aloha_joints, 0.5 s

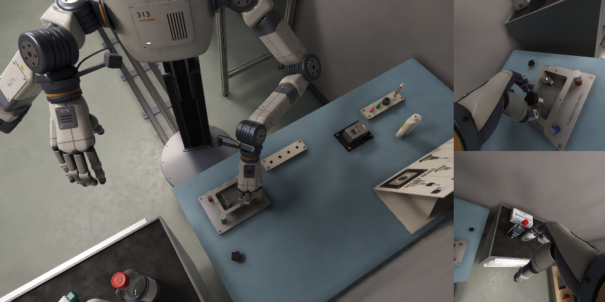R joints 85 32 -45 107 60 -115 53, 544 -154 551, 0 0 -100, 100 0 0, 96, tips 15 -12 123, 21 106 124, 4 106 125, -13 107 122, -28 104 102. L joints 19 38 -43 111 19 -66 38, 502 165 109, 0 -1 -100, -98 20 0, 50, tips 15 -15 125, 24 -79 125, 6 -79 126, -10 -40 66, -21 -39 59. Torso joints 860. Base. Camera 907 81 1156, -47 4 -88, 15 99 -4
[0.327, 0.662, -0.747, 1.929, 0.327, -1.155, 0.669, 0.52, 0.015, -0.015, 0.125, 0.024, -0.079, 0.125, 0.006, -0.079, 0.126, -0.010, -0.040, 0.066, -0.021, -0.039, 0.059, 1.491, 0.565, -0.788, 1.861, 1.041, -2.010, 0.933, 1.00, 0.015, -0.012, 0.123, 0.021, 0.106, 0.124, 0.004, 0.106, 0.125, -0.013, 0.107, 0.122, -0.028, 0.104, 0.102, 0.860, 0.000, 0.000, 0.000]

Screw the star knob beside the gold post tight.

[0.280, 0.279, -0.657, 1.829, -0.249, -1.733, 1.300, 0.50, 0.015, -0.017, 0.125, 0.024, -0.077, 0.125, 0.006, -0.077, 0.126, -0.010, -0.040, 0.066, -0.021, -0.039, 0.059, 1.492, 0.565, -0.788, 1.861, 1.041, -2.009, 0.933, 1.00, 0.015, -0.012, 0.123, 0.021, 0.106, 0.124, 0.004, 0.106, 0.125, -0.013, 0.107, 0.122, -0.028, 0.104, 0.102, 0.860, 0.000, 0.000, 0.000]
